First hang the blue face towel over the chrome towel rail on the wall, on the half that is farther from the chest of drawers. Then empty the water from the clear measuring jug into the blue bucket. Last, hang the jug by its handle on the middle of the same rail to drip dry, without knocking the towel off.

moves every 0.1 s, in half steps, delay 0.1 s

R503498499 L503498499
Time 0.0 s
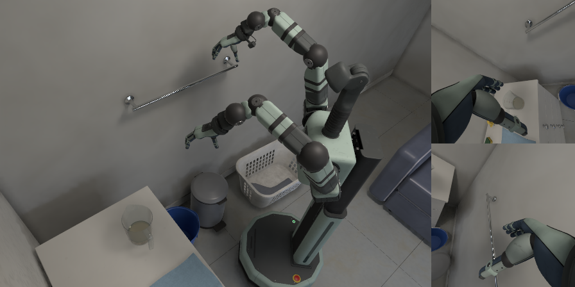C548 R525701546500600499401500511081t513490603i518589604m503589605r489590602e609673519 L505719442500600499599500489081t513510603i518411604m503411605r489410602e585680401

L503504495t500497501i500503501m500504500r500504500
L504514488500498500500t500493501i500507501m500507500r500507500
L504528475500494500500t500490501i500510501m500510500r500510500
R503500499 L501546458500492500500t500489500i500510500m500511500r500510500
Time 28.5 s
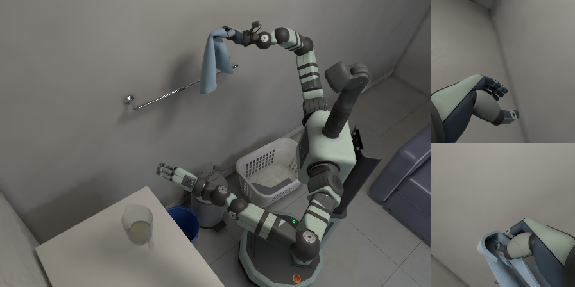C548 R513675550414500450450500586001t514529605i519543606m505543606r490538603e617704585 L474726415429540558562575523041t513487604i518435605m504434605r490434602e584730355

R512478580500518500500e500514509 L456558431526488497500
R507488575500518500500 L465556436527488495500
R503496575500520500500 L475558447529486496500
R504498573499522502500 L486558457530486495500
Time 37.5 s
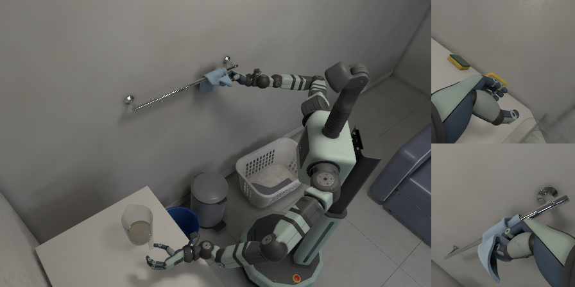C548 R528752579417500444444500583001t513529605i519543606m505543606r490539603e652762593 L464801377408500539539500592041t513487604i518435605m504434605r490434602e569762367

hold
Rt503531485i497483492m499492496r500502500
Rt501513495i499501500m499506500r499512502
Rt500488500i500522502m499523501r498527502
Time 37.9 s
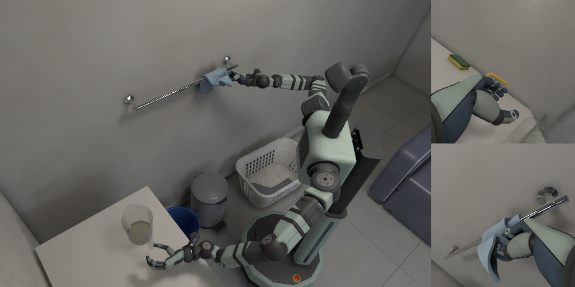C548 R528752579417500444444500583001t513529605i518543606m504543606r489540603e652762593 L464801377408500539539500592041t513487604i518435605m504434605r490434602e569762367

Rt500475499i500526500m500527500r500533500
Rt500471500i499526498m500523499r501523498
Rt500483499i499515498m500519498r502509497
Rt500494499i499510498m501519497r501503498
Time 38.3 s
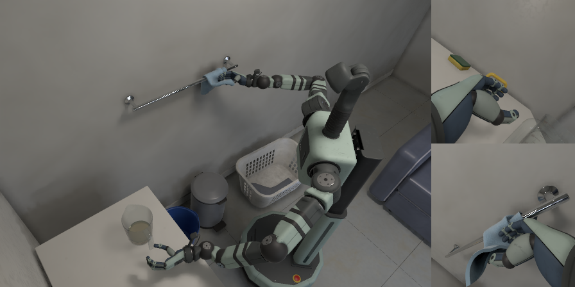C548 R529753577417500444444500583046t513507605i518568606m503564605r489572603e653762593 L464801376408500539539500592041t513487604i518435605m504434605r490434602e569762367

Rm501517498
R498498517t500501500i500506498m502516498
Rm502515498
Rm502515498
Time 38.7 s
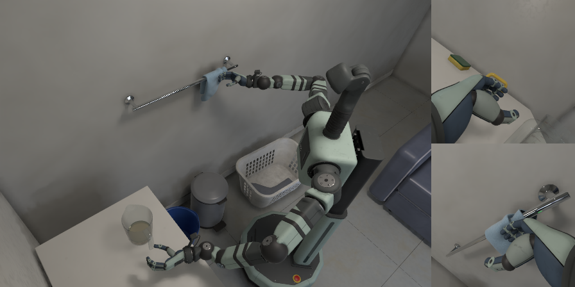C548 R529753576417500444444500583054t513505604i517572605m503571604r490574602e652762593 L464801376408500539539500592041t513487604i518435605m504434605r490434602e569762367

Ri500506500m502515499
hold
hold
Rm503514499
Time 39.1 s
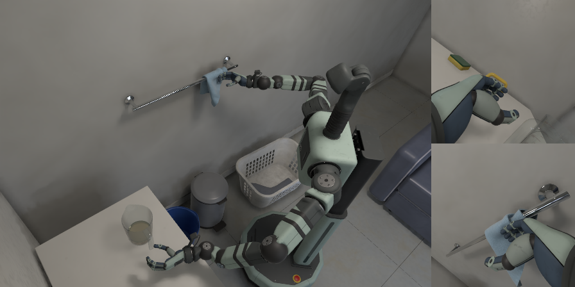C548 R529753576417500444444501583055t513506604i517574605m503573604r490574602e652762593 L464801376408500539539500592041t513487604i518435605m504434605r490434602e569762367

hold
Rm503513499
Ri500504500m503513499
Rm503512499
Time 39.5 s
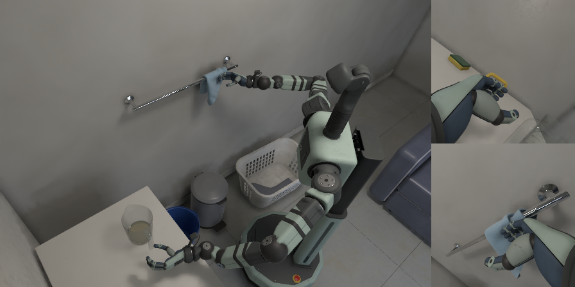C548 R529753576417500444444501583055t513506604i517573605m503574605r490574602e652762593 L464801376408500539539500592041t513487604i518435605m504434605r490434602e569762367

hold
Rm503512499
hold
R497492519i501505500
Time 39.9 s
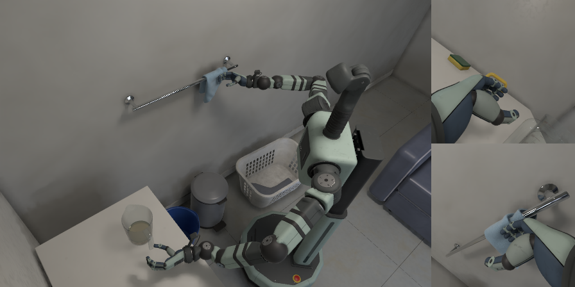C548 R529753576417500444444501583055t513506604i517573605m503574605r490574602e652762593 L464801376408500539539500592041t513487604i518435605m504434605r490434602e569762367

R498486517
R502472514m503512499
R506454510m503511499
R509436504
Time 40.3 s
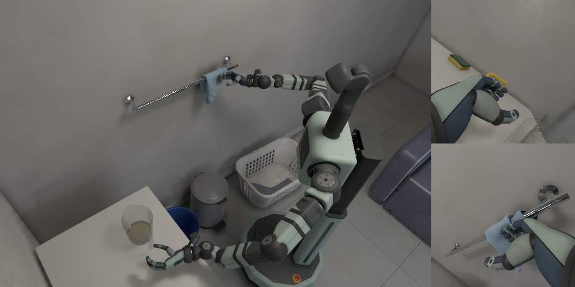C548 R530751576417501444444502583056t513506604i518575606m502573606r490574602e653762593 L464801376408500539539500592041t513487604i518435605m504434605r490434602e569762367

R511426501i500500499
R510438489i500497500
R512442477i500496500m499494500
R506448461500496500500m498490501
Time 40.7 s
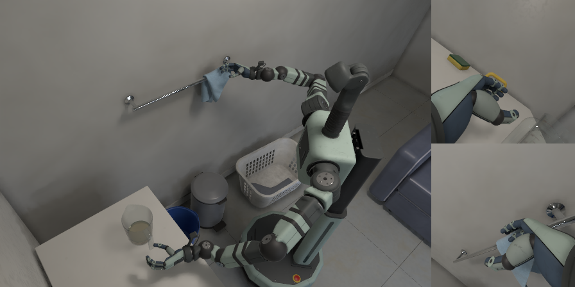C548 R531737575417500444444500583062t513506604i518575605m506584605r490574602e652760593 L464801377408500539539500592041t513487604i518435605m504434605r490434602e569762367

R497464443500492500500m498491501 L504496497
R484482425500488500500m499495500
R475500411500484500500
R469508404500482500500
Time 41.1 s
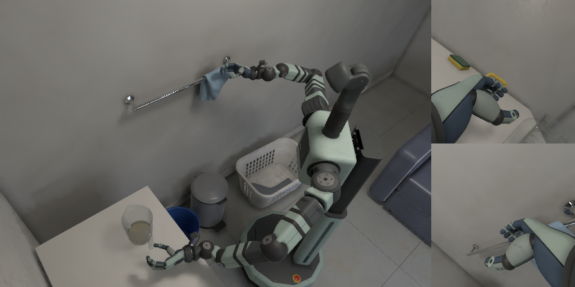C548 R529731561421500439439500579055t513506604i518573605m504574605r490574602e646754596 L464801376408500539539500592041t513487604i518435605m504434605r490434602e569762367

R468510399502482501500
R469508400501484503500
R470510398499484502500
R471510401500484500500
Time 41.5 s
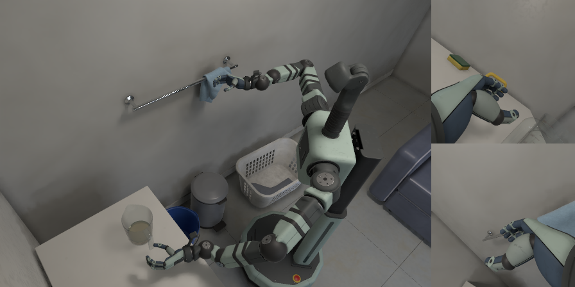C548 R522734539429500429429500571055t513506604i518573605m504574605r490574602e632743598 L464801377408500539539500592041t513487604i518435605m504434605r490434602e569762367

R472508408500484500500
R475506420500486500500
R480506437500488500500 L503498499
R489504454500492500500
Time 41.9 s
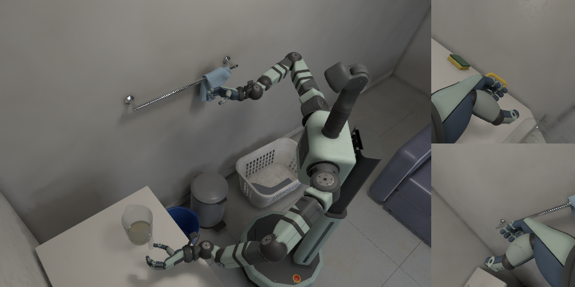C548 R516736520438500422422500562055t513506604i518573605m504574605r490574602e614731595 L464801377408500539539500592041t513487604i518435605m504434605r490434602e569762367

R495502470500494500500
R498500486
R500498496 L504498502
R503498499
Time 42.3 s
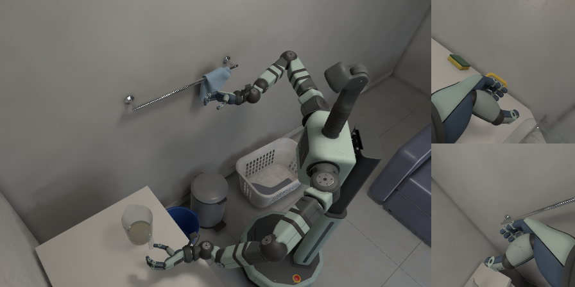C548 R515737514441500419419500559055t513506604i518573605m504574605r490574602e607728592 L464801376408500539539500592041t513487604i518435605m504434605r490434602e570762366

hold
hold
Lt502499500i500498500
Lt519491500i501490500m500493502r500498500
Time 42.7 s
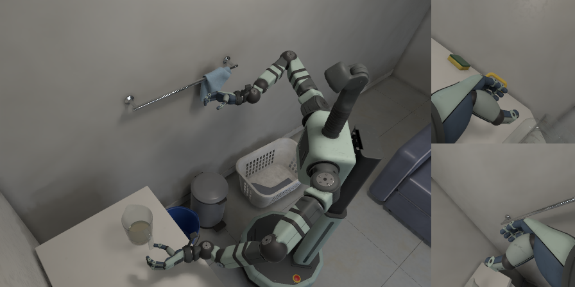C548 R515737514441500419419500559055t513506604i518573605m504574605r490574602e607728592 L464801376408500539539500592041t513487604i518435605m504434605r490434602e570762366

Lt539472492i502465492m500475502r499484501
Lt542454477i503457485m500458495r497465495
Lt524444465i504460478m500448480r496453483
Lt497450465i502479485r497463481
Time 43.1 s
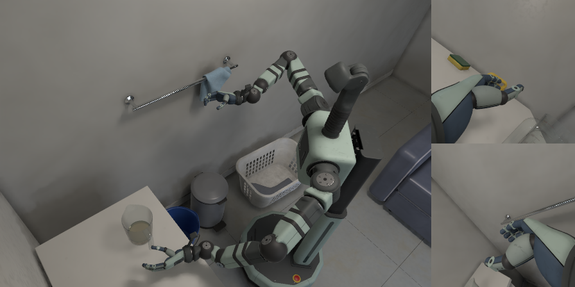C548 R515737514441500419419500559055t513506604i518573605m504574605r490574602e607728592 L464801376408500539539500592044t557454592i520396596m504400605r488408601e570762366

Lt488469477i501490491
Lt490486490i500497497
Lt496496498i500510506m500504503r500501500
Lt501502502i498530512m500524512r501514509
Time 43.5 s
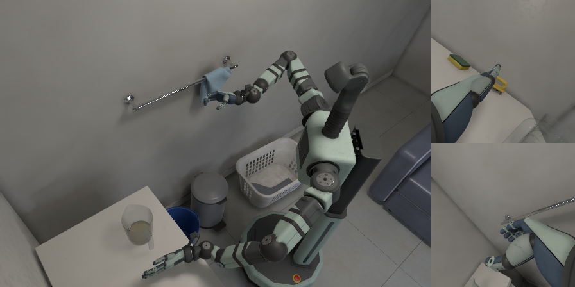C548 R515737514441500419419500559055t513506604i518573605m504574605r490574602e607728592 L464801376408500539539500592025t550414563i522382584m503373588r486380584e570762366

Lt503504504i498543505m500544510r502534512
Lt503504503i498537497m501545501r502542505
Lt503503502i499520495m501529496r502538495
Li500507497
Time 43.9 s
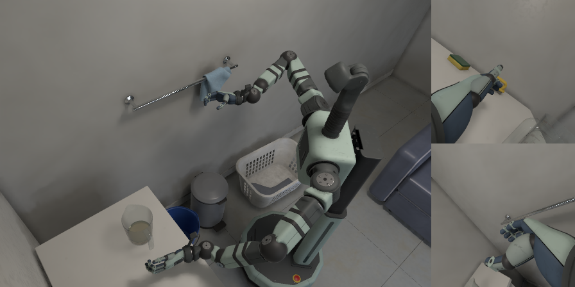C548 R515737514441500419419500559055t513506604i518573605m504574605r490574602e607728592 L464801376408500539539500592000t552418566i519428590m504421597r488420595e569762366

Li500503498m500506497
Lt501501500
L501498503
L499502506
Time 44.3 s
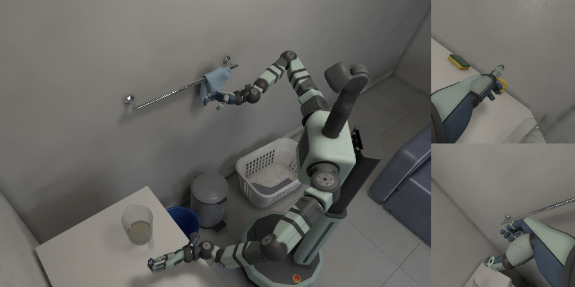C548 R515737514441500419419500559055t513506604i518573605m504574605r490574602e607728592 L464801376408500539539500592000t554419567i519432588m504429594r489434589e570762366

L496508513
L488516525500502500500
L480522535
L478526540500502500500
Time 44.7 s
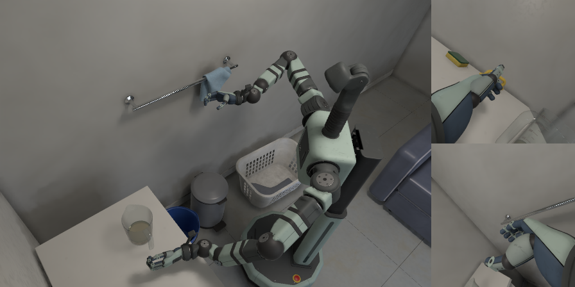C548 R515737514441500419419500559055t513506604i518573605m504574605r490574602e607728592 L462804380408500540540500592000t554420567i519432588m504429593r489434589e568764369

L477522542
L478514540499502502500
L478508536
L479502532
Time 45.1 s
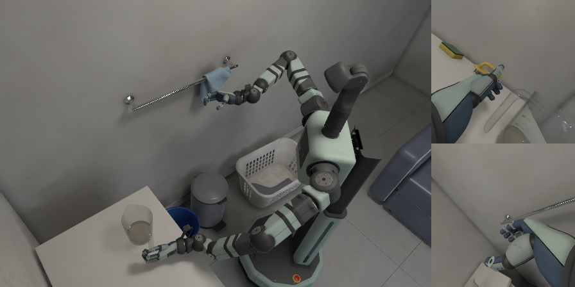C548 R515737514441500419419501559055t513506604i518573605m504574605r490574602e607728592 L456809389409500541541500591000t554420567i519432588m504429593r489434589e563769377

L482498527
L487498522
L492498516
L496498509
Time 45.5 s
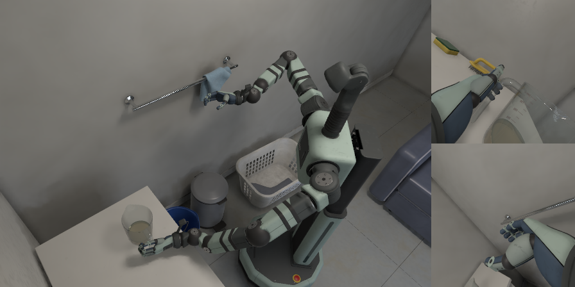C548 R515737514441500419419500559055t513506604i518573605m504574605r490574602e607728592 L452809395409500541541500591000t554420567i519432588m504429593r489434589e560771383

L499498506
hold
hold
hold
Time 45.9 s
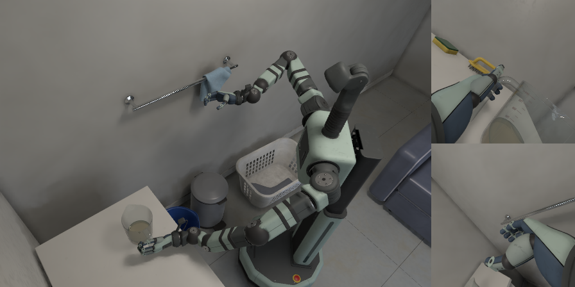C548 R515737514441500419419500559055t513506604i518573605m504574605r490574602e607728592 L452809396409500541541500591000t554420567i519432588m504429593r489434589e559771385

hold
L501498503
Lt499500501
hold
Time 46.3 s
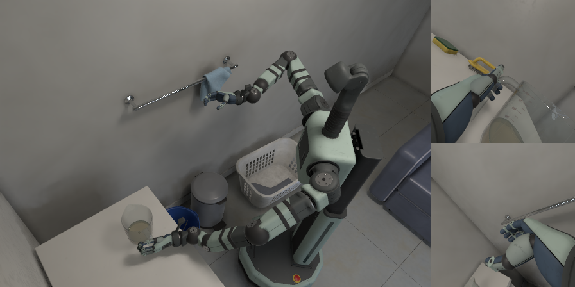C548 R515737514441500419419500559055t513506604i518573605m504574605r490574602e607728592 L451809396409500541541500591000t554420567i519432588m504429593r489434589e559771385

hold
Li500507497m500507497r501507497
Li500511494m500512493r501511493
Li499511494m500512493r501511493
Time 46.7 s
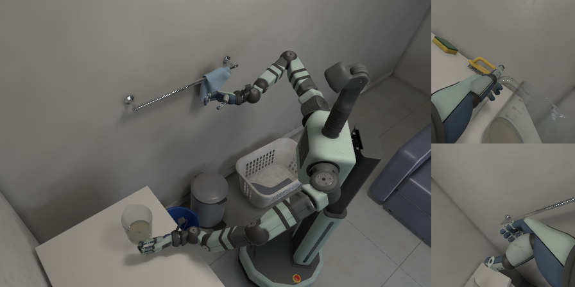C548 R515737514441500419419500559055t513506604i518573605m504574605r490574602e607728592 L451809396409500541541500591000t554420567i519436586m504434592r489438587e559771385

Li499509493m500510492r500510492
Li500508492m500509491r500509492
Li500507492m500508491r500507491
Li500506492m500507491r500506491
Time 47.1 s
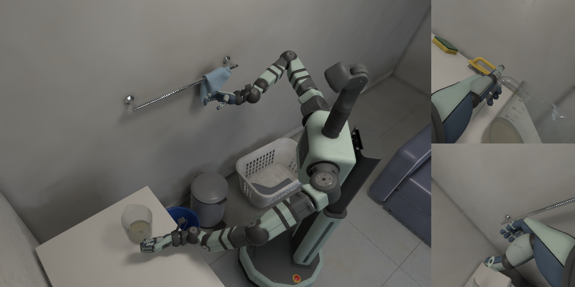C548 R515737514441500419419500559055t513506604i518573605m504574605r490574602e607728592 L451809396409500541541500591000t554420567i519449576m504447580r490451576e559771385

Li500505491m500506491r500505491
Li500505491m500506490r500505491
Li500503495m500505490r500501499
L504498500i500499502m500505489r500499502
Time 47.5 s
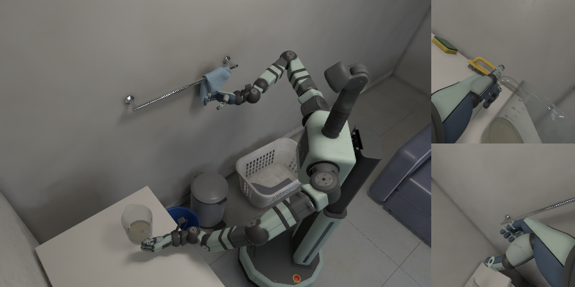C548 R515737514441500419419500559055t513506604i518573605m504574605r490574602e607728592 L451809396409500541541500591000t554420567i519455566m504455568r490458566e559771385

Li500500499m500499500r500500499
Li500500499m500500499r500500499
Lm500500499
Li500501498r500501498
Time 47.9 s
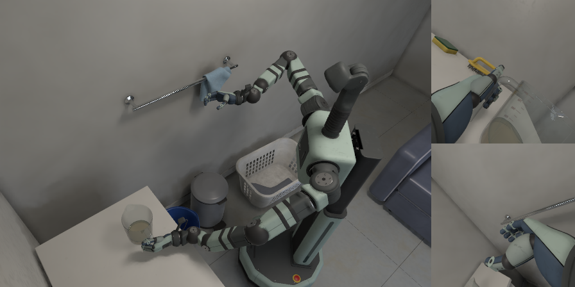C548 R515737514441500419419500559055t513506604i518573605m504574605r490574602e607728592 L451809396409499541541500591000t554419567i519455566m504457566r490457567e559771385

Li500501497m500501497
Lr500501497
Li500501497m500501497
L503496499m500501497r500501497
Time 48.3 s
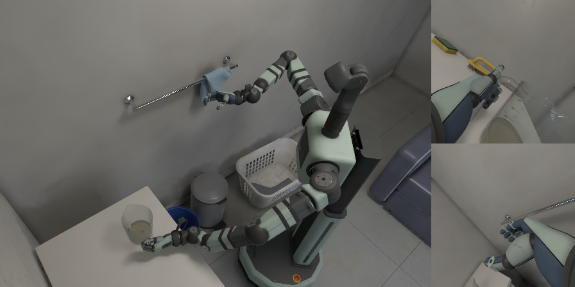C548 R515737514441500419419500559055t513506604i518573605m504574605r490574602e607728592 L451809396409499541541500591000t554419567i519456565m504458565r490458565e559771385

L503492499i500501497m500501497
L503484499m500501497
L504474500i500501497m500501497r500501497
L504462500502500501500m500501497
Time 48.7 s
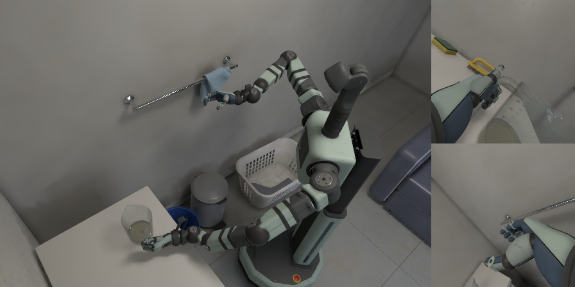C548 R515737514441500419419500559055t513506604i518573605m504574605r490574602e607728592 L451807396409499541541500591000t554419567i519457564m504459563r490459563e559770384

L503450499503502508500i500501497m500500497r500501497
L503444499505504516500m500500497
L503444499507506521500t501500500i500501497m500500497r500500498e502504501
L502446501508506524500t500500499i500500497m500500497r500500498
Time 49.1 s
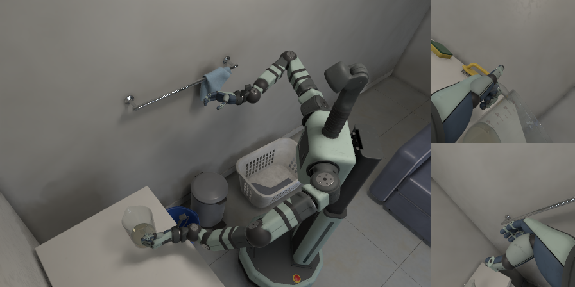C548 R515737514441500419419500559055t513506604i518573605m504574605r490574602e607728592 L452797396410491542542501591000t553420568i519458561m504459559r490460560e559766381

L502452501506504523500t499499499i500500497m500500497r500500498
L502462501505504518500m500500497r500500498
L504476502505504512500t497498499i501500497m500500497r500500498
L504484502504502506500m500500497r500500498
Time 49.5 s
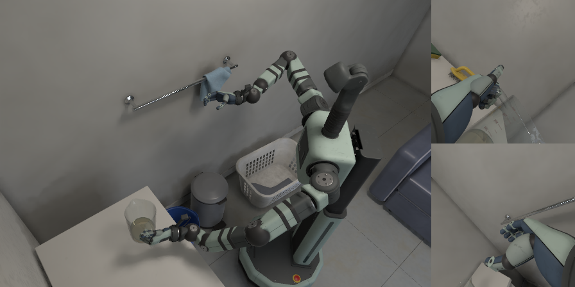C548 R514737514441500419419501559055t513506604i518573605m504574605r490574602e607728592 L451788396414476544545503589000t553419567i518460559m504459555r490460557e559768383

Lt497499500i500500497r500500498
L503492499t497499500i500500497m500499497r500500498
L504494500502500501500r500500498
Li500500497r500500498
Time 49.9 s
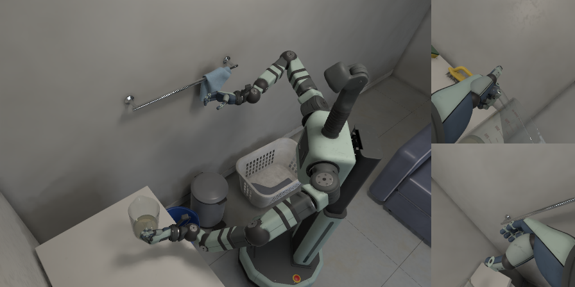C548 R515737514441500419419500559055t513506604i518573605m504574605r490574602e607728592 L451787396414475545545503589000t549417566i518461558m504459553r490460555e559768383

Lt501500500m500499497r500500498
L502496501t503502500r500500498
L504496502t505503501i501500497r500500498
L507496508m500499497r500500498
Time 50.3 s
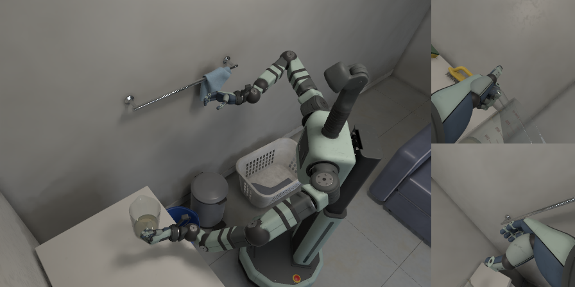C548 R515737514441500419419500559055t513506604i518573605m504574605r490574602e607728592 L451787396414474545545503589000t551418566i518462557m504460551r490460552e559768383

L513498518r500500498
L523498538502498501500i500500497
L533498559500498500500m500499497r500500498
L542498577500498500500
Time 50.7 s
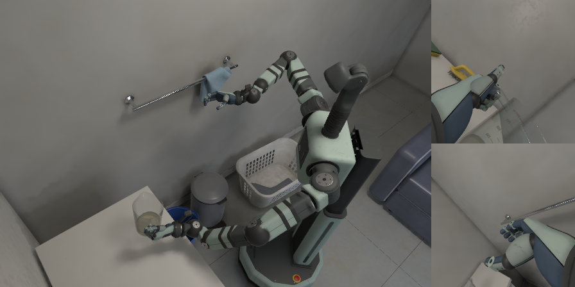C548 R515737514441500419419500559055t513506604i518573605m504574605r490574602e607728592 L455787402414474544545503589000t554420567i519463556m504460551r490460551e559768383

L548500587500498500500i500500497r500500498
L550500592500498500500m500499497
L548500588499498502500r500500498
L540500576499498502500
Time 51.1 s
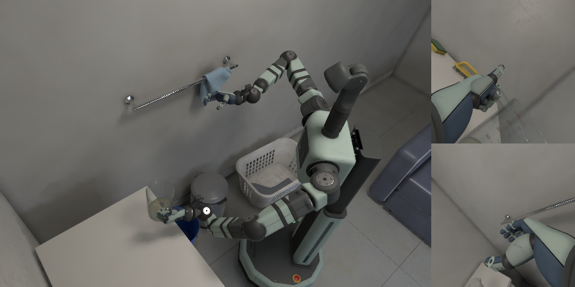C548 R515737514441500419419500559055t513506604i518573605m504574605r490574602e607728592 L465788420413476543543504590000t554420567i518464555m504461550r490461549e556767387

L531500554i501500497r500499498
L525498544m500499497r500499498e502528528
L523500543e517554520
L527500549r500499498e536582518
